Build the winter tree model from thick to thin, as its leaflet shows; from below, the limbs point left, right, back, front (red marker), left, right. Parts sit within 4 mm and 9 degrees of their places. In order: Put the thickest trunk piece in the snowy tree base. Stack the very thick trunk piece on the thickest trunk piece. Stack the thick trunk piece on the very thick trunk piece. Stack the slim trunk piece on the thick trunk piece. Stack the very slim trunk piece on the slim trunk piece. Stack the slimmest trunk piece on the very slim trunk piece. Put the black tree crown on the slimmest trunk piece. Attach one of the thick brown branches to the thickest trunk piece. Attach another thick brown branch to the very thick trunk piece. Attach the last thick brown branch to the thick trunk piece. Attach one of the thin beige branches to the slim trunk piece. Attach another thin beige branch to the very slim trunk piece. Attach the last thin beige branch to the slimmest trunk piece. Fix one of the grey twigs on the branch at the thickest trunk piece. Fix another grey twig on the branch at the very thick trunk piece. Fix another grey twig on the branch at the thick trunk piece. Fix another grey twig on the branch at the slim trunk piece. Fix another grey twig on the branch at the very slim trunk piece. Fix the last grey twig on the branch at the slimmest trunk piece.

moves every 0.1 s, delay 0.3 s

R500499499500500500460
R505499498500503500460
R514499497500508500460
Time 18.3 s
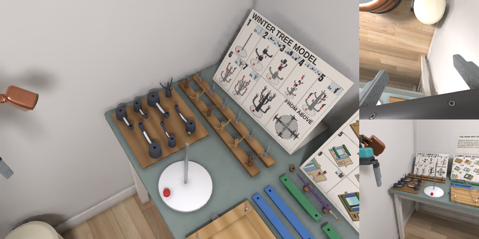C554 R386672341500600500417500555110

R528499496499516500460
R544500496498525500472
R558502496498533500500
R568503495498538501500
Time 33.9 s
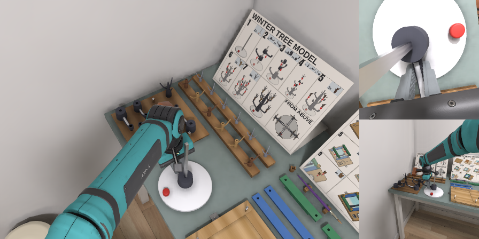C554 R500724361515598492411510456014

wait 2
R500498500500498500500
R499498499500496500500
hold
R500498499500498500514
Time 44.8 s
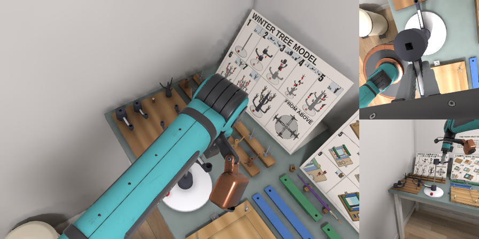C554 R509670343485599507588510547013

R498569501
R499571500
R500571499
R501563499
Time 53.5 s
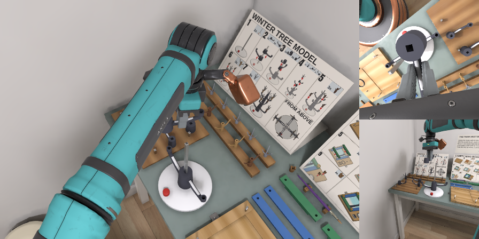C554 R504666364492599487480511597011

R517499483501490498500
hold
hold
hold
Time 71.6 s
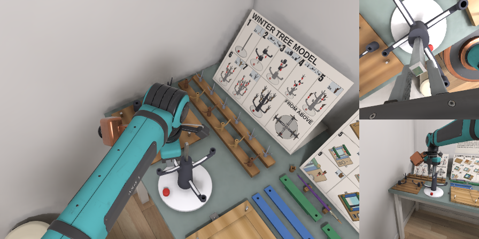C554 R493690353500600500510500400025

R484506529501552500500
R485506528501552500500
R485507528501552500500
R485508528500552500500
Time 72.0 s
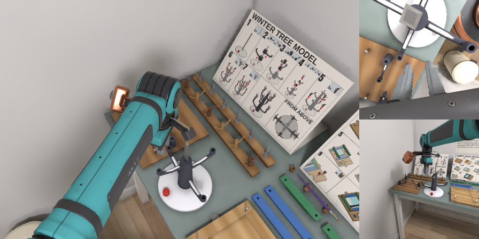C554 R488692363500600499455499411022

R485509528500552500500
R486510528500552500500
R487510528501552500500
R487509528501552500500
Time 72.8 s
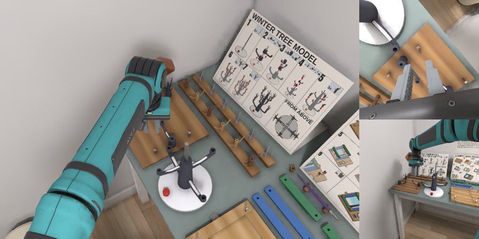C554 R480698382499600499400499508022

R488509526500552500500
R488509526500552500500
R490510526500552500500
R491511525500552500500
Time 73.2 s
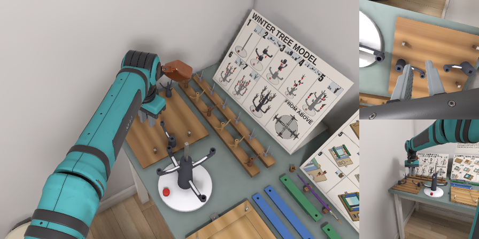C554 R476701391499600500422500562022

R491513524500552500500
R491514524500552500500
R492515524500552500500
R493515523500552500500
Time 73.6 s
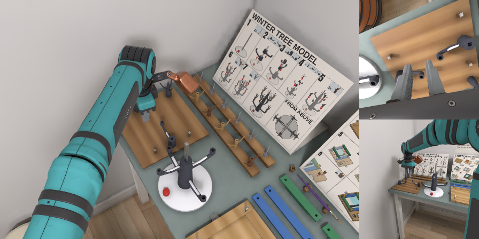C554 R472705400499600500469500595022

R494516522500551500500
R495516522500550500500
R496516520499546500500
R498516518499542500500
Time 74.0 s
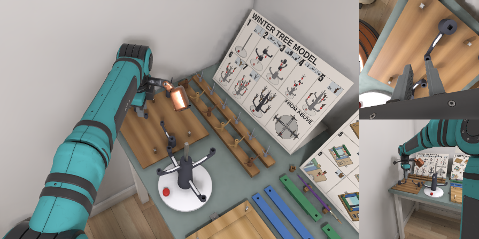C554 R470710408499600500527500596022

R499513513499534500500
R499510508500525500500
R499505504500515500500
hold
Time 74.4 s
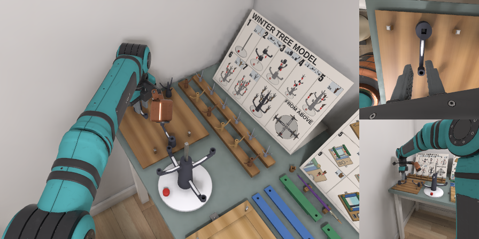C554 R469715415500600500573500569022

R500500500
hold
hold
R499505499
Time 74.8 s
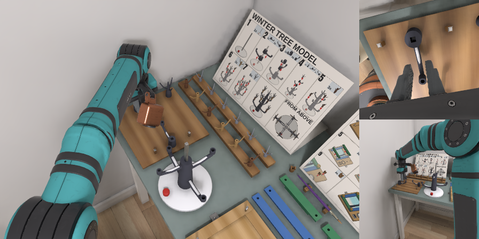C554 R469718417500600500586500551022

R499511499
R499520499
R499524499
R500523499
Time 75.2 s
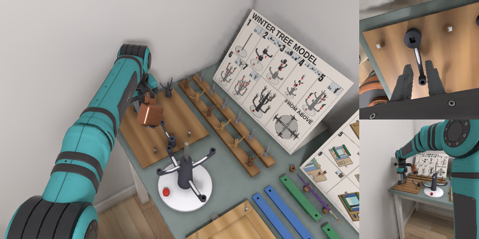C554 R469719417500600500586500550022

R500518499
R500510499
hold
R500501499
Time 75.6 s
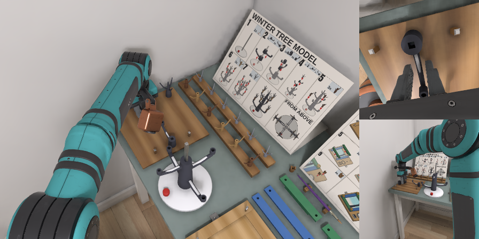C554 R468726417500600500586500550022

R500499499500500500478
R500499499
hold
hold
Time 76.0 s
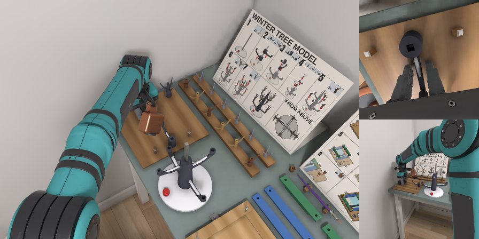C554 R469729417500600500586500550022

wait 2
R500490499
R500481499
R501472499501499500500
R502469499501496500500
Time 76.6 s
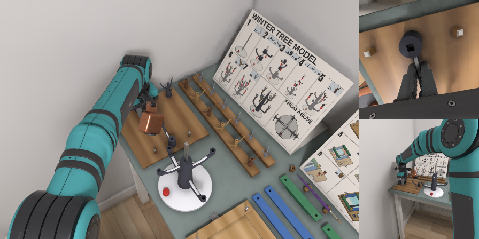C554 R469728417500600500586500550009

R506470495500488500500
R510473490500479500500
R516473483500468500500
R520470478500459500500
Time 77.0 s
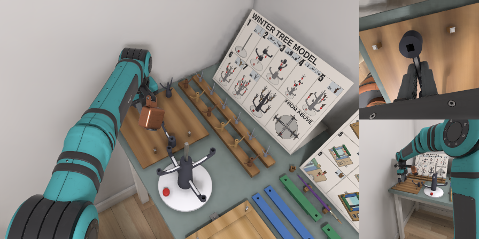C554 R469720417500600500585500552009

R522467474500453500500
R522465473500450500500
R523464473500449500500
R525463473500448499500
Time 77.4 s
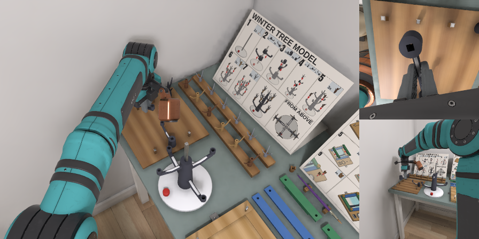C554 R474712412499600500561501579009

R526463472500448499500
R526462471500448499500
R525464470500449500500
R522465470500449500500
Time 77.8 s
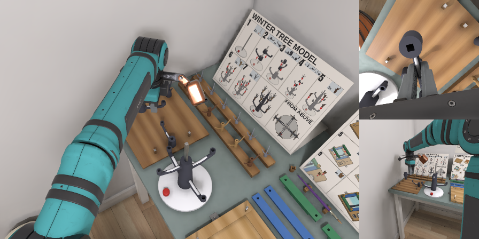C554 R482700403499600499507501600009

R521466471500449500500
R521465471500448499500
R521465469500448499500
R520466467500448499500
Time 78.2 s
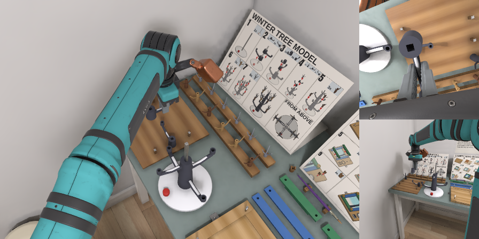C554 R490689394500600499451501587009

R520467465500449500500
R519469465500449500500
R519470463500449500500
R517471462500449500500
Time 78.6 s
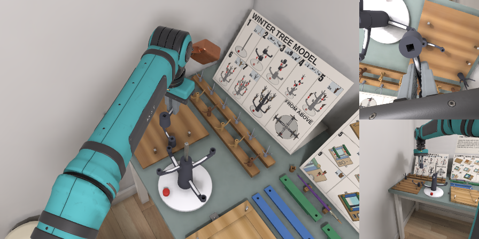C554 R497678384501600500411501546009

R513474463500453500500
R509478466500459501500
R506485473499468501500
R504490480499477501500
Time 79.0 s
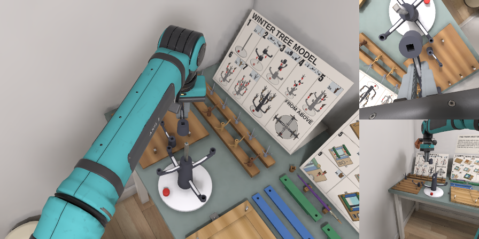C554 R503669373501600501401501490009

R502495488
R500497493500493500500
hold
R499499498500499500500
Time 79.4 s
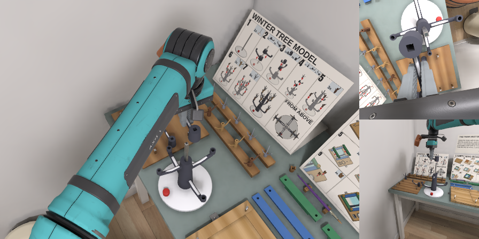C554 R505664364500600500410500456009

hold
hold
hold
R494499496
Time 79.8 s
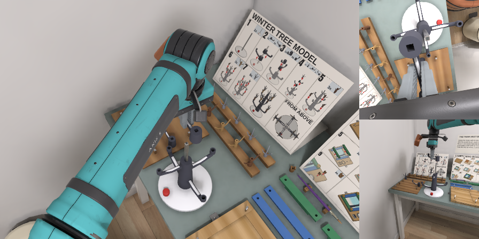C554 R505664363500600500412500453009

R488500493500501500500
R485502492
R485504492500501499500
R490506495
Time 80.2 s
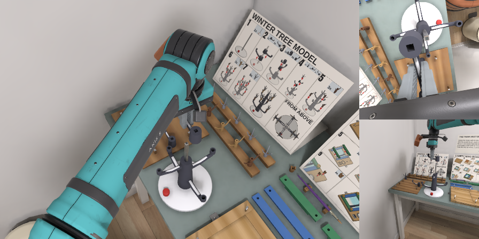C554 R504664363500600500412500453009

R495506497
R498506498
R499505498
R499504498
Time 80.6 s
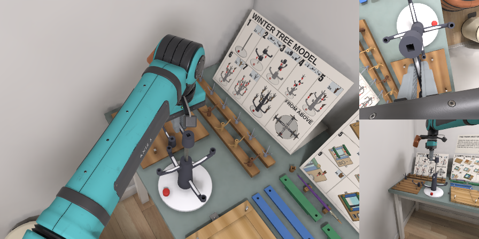C554 R500666361501600500411501454009

hold
hold
hold
hold
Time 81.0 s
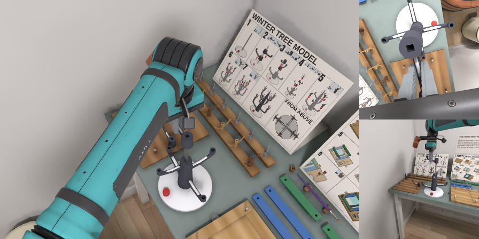C554 R500667361501600500411501454009

R500497497501501502500
R500493497502501503500
R500494497502501503500
R500498498
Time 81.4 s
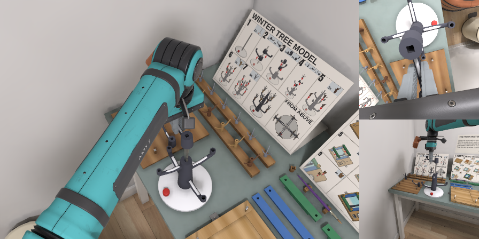C554 R500668361501600500411501454009

R500503500501501501500
R499505500
R499505500
hold
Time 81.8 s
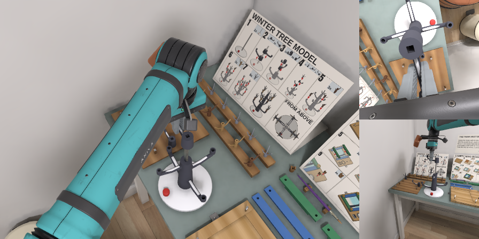C554 R500667361498600502411499455009

hold
hold
hold
R499497499502500501500
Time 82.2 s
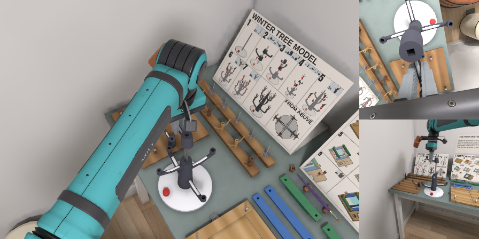C554 R500668361498600502411499455009

R499494499505499502500
R498492499507499503500
R498492499508499503500
R498495499508499503500
R499498500508499503500
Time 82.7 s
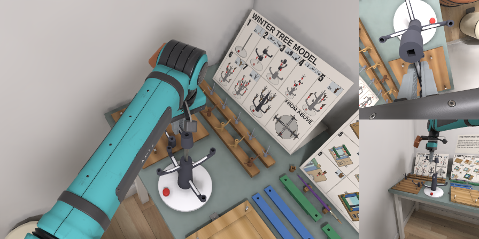C554 R500668361497600504411499455009

R499502500
R499504500
R500505500
R500504499
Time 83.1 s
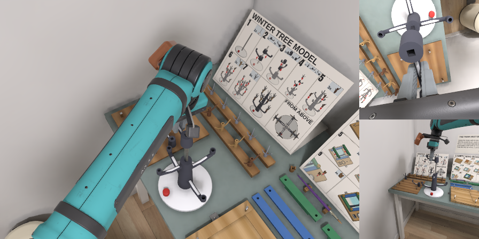C554 R499666361493599513411500454009

R500503499
hold
hold
hold
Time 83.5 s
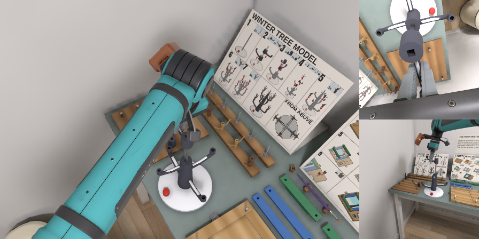C554 R499668362492599515411500454009

R500506498
R500513498
R501519498500500501500
R501520498
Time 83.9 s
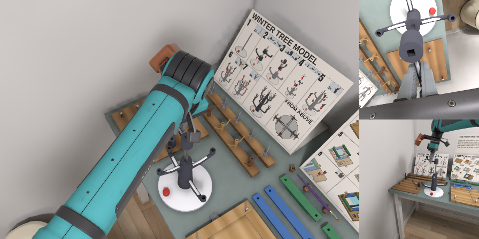C554 R499668362492599515411500454009

R501515498498500499500
R501509498495500497500
R501504498493500496500
R501502498492500496500
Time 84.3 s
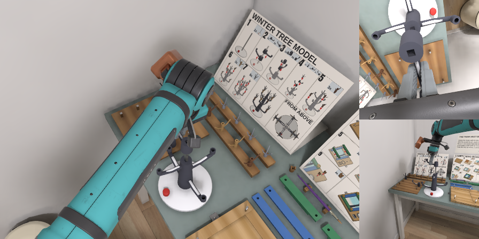C554 R500674362491598515411500454009

R501502497492500495500
R501503497492500495500
R500503497492500495500
R500504498492500496500
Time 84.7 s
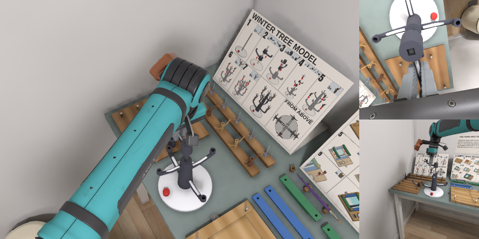C554 R500676362495599509411500453009

R500504498
R501505498496500498500
R501505498498500500500
R501507499500500500500
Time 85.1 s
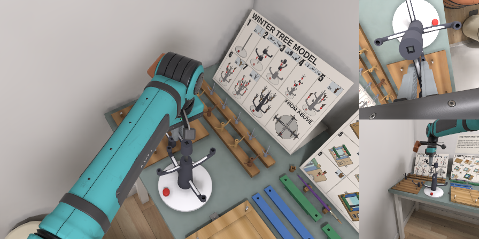C554 R500676361500600501412500453009

R501514499
R500520499
R500526500500500500500
R500528500
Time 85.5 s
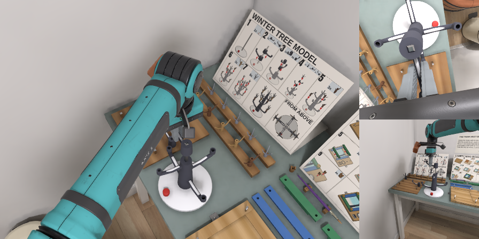C554 R500677361500600500411500454009

R500524500
R500517500
hold
hold
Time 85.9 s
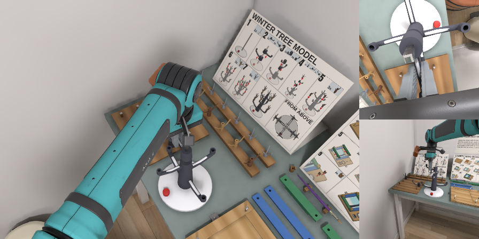C554 R500685361500600500411500454009

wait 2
R499501499501499501500
R499501499502499501500
hold
R499500499
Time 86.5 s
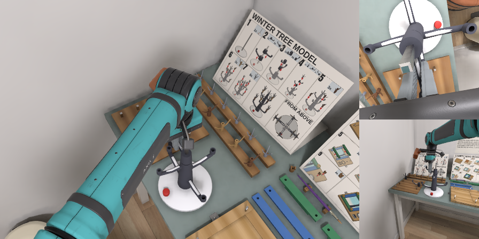C554 R500688361500600500411500454009

hold
hold
R499499499501500500514
R499499499501500500513
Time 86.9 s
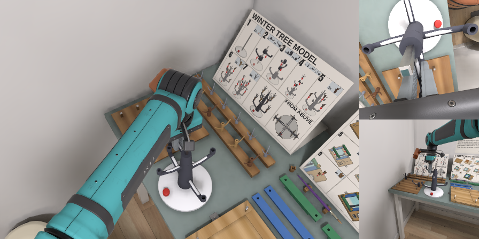C554 R500689362499600501412500453009

hold
R500499499
R500495499
R501487498
R503480498
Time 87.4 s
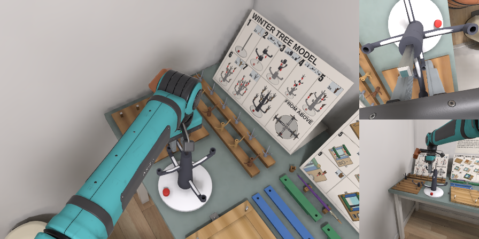C554 R500689362499600502412500453022

R504477499499500500500
R509481503498499500500
R516488506497499500500
R520496511496499499503
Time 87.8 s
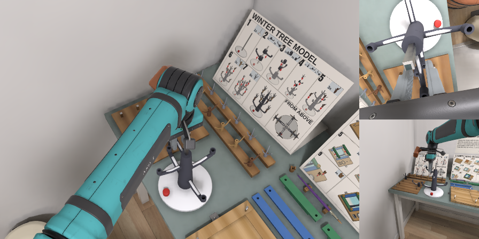C554 R500685361499600502412500453022

R519504515494498499500
R512513522493498499496
R502523530492498499500
R491531537492498499500
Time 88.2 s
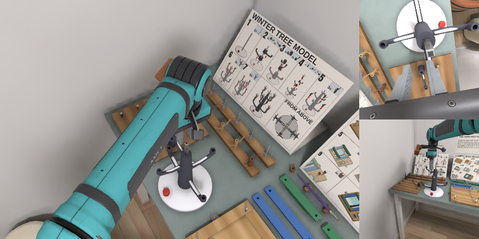C554 R505682364500600499412499452025

R480538543492498499500
R473544546494498499500
R469548548497498499500
R467550545501499499500
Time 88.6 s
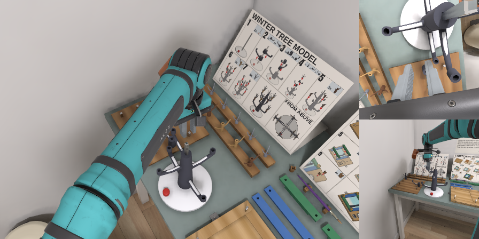C554 R506689374501599490413495450021

R467550539505500499500
R470544530507500499500
R477534521508500499500
R485522513507501499500
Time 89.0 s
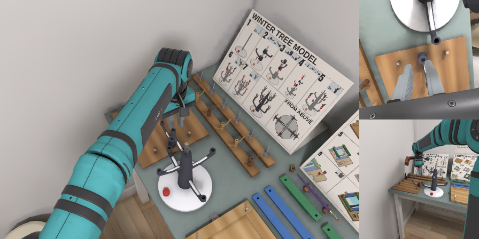C554 R497705389502599486414495449021

hold
R496503502
R499500500501500500500
hold
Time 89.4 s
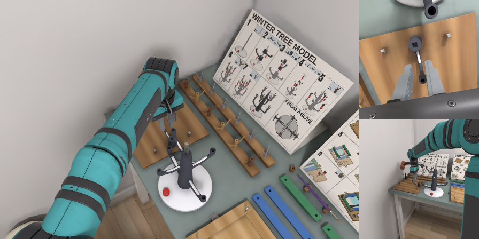C554 R490716396504600493414499449021

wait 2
R499505500
R499512501
R499520502
R499525502
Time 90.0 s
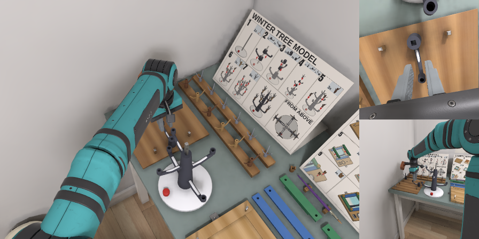C554 R489717397504600494414500449021

R500523501
R500519500
R500511500
hold
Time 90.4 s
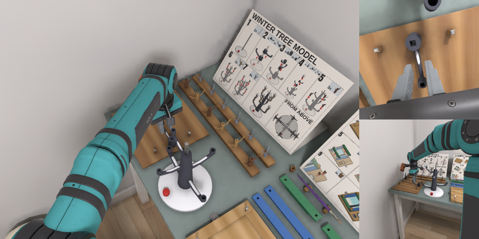C554 R489722398504600494414500449021

hold
R499500499500500500479
hold
hold
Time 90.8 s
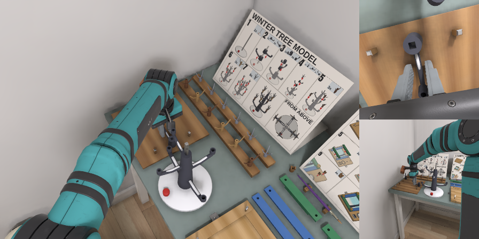C554 R489728398504600494414500449021

hold
hold
hold
R500490498
